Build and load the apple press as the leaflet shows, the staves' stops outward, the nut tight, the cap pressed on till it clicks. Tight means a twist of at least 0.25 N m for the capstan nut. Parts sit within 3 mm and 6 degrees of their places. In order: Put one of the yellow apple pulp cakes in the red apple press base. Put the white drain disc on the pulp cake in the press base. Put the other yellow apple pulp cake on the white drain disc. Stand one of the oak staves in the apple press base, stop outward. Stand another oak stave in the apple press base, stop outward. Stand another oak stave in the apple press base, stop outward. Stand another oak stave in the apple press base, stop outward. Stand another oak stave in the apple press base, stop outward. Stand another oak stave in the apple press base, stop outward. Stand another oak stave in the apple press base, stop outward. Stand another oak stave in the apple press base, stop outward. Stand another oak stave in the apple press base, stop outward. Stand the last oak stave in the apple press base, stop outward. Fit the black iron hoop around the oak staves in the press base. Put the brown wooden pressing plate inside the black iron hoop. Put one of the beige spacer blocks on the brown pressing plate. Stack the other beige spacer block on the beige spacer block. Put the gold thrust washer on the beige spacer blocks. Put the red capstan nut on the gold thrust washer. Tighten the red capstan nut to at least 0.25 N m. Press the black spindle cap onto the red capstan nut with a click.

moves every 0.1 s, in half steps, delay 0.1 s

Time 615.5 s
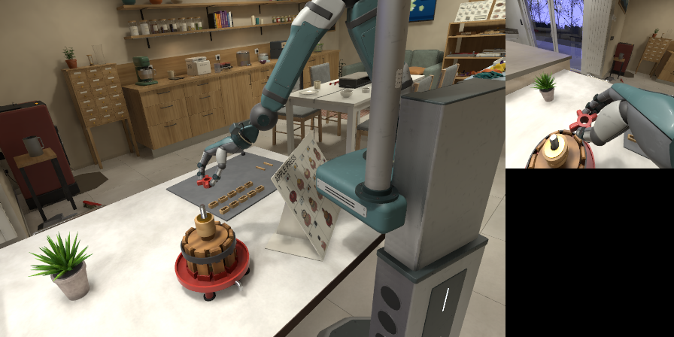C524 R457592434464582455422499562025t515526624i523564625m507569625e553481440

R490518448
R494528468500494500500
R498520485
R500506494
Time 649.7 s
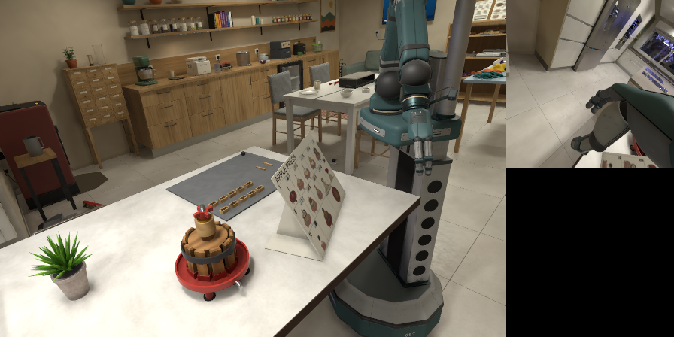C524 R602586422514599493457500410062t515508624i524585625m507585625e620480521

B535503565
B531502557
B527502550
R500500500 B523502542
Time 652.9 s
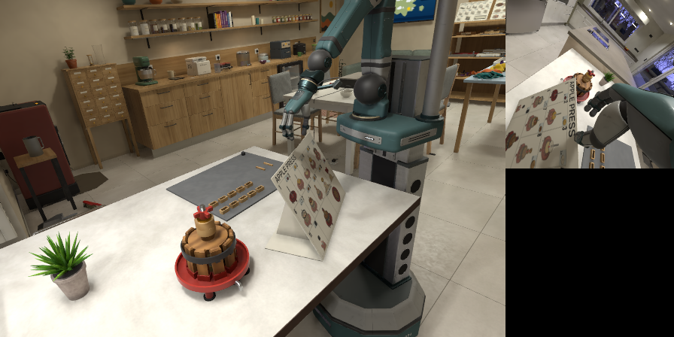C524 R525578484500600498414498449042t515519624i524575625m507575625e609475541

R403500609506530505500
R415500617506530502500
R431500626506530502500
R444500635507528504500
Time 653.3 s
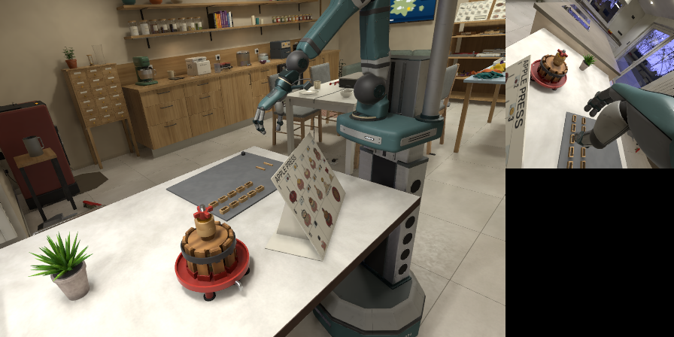C524 R506578504498600501405498469042t515519624i524575625m507575625e601475538

R459500640507528504500
R468500642507530501500
R472500643506530500500
R475500643507528501500
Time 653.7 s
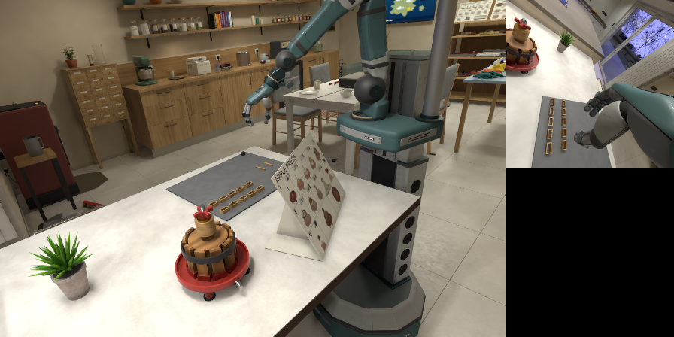C524 R496578534498600506400498491042t515519624i524575625m507575625e597475539

R475502643507526501500
R478502643506526500500
R478500643506524500500
R476500645507522498500
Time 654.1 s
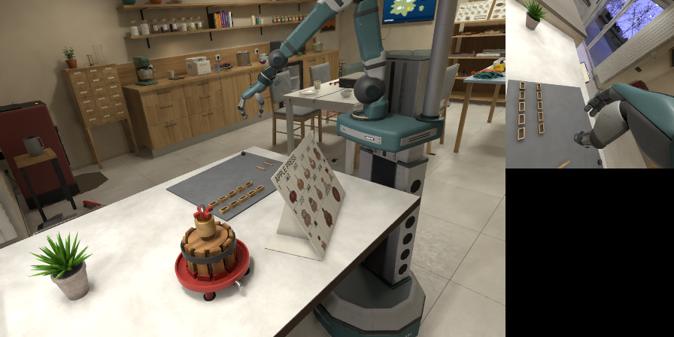C524 R491578558499600509400498508042t515519624i524575625m507575625e592476541

R478500643507522498500
R478500643506520500500
R479500642506518500500
R479500642506518500500
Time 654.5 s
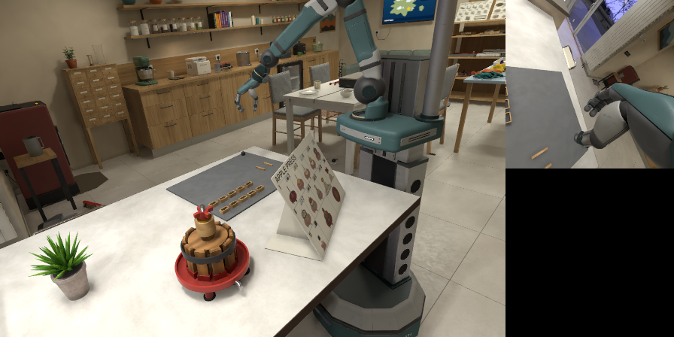C524 R486578586502599512403499524042t515519624i524575625m507575625e582478548

R479502642506516500500
R479504642507514498500
R479512639507512498500
R478524630504512498500
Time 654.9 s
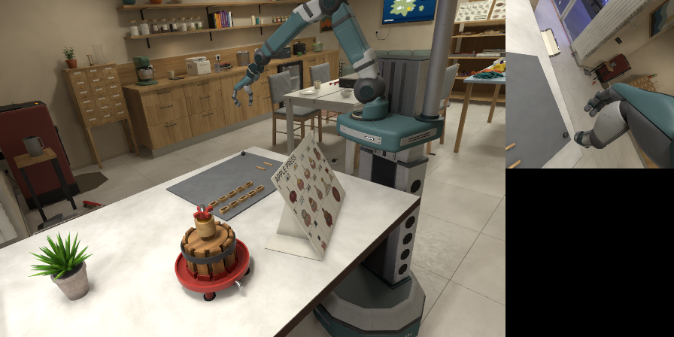C524 R481578615505599515406500535042t515519624i524575625m507575625e572484559

R479554615504510498500
R479582596506506500500
R482608569
R484624548503502500500
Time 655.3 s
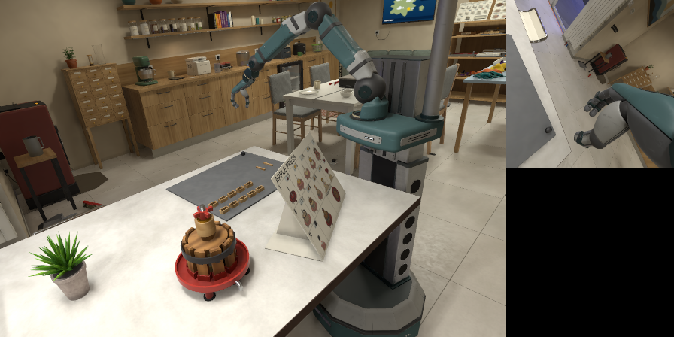C524 R476588638508598517409500541042t515519624i524575625m507575625e561495572

R486632531
R486634525
R486634525503500500500
R486632522
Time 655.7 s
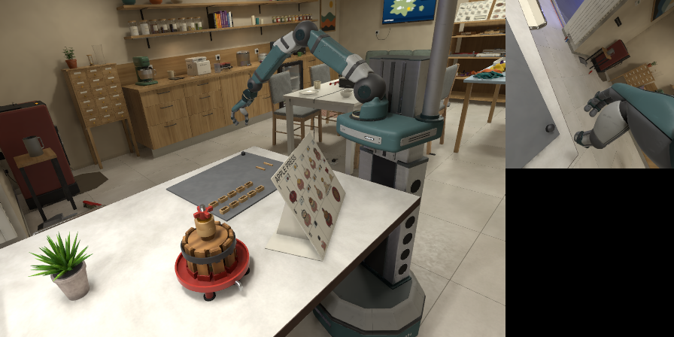C524 R473614646509598518409501542042t515519624i524575625m507575625e551510583

R490622518
R492608512
R495582506
R499558501
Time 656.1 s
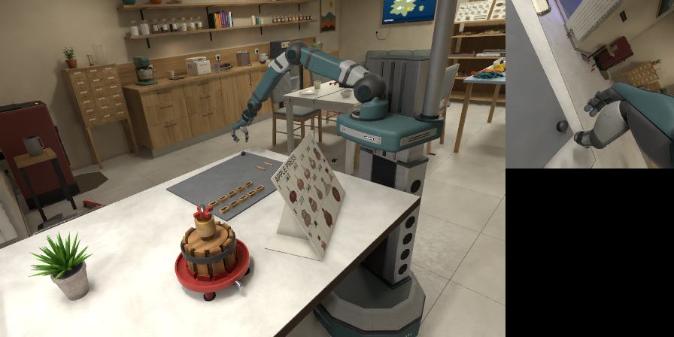C524 R471642650509598518409501542042t515519624i524575625m507575625e543531590

R500530500
hold
hold
hold
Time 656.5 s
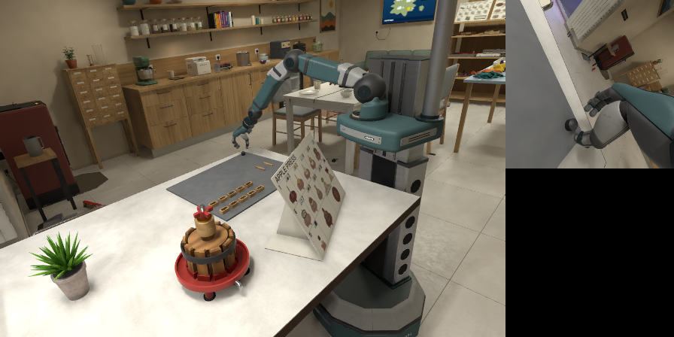C524 R471647650509598519409500542042t515519624i524575625m507575625e542534591

R500518497
R500536497t500506500i500495500m500495500
R500544497
R499540499501498501500i500495500m500495500
